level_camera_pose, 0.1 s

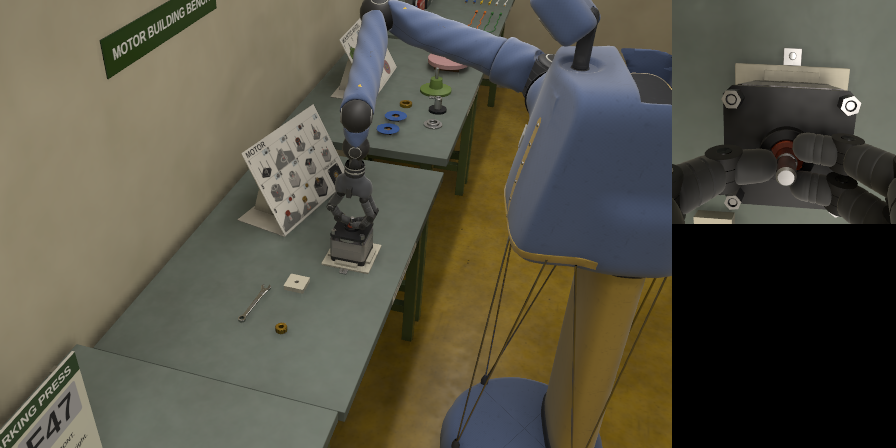R 44 1199 1762, -4 100 1, 94 4 -33, 10, tips 0 -17 159, 15 16 160, -15 15 160. Base. Camera 1319, 0 56 83, 100 0 0
R511800690496600501594504467010t500500500i500500500m500500500 B500500500

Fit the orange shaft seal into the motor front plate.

R511800691496600501594504467010
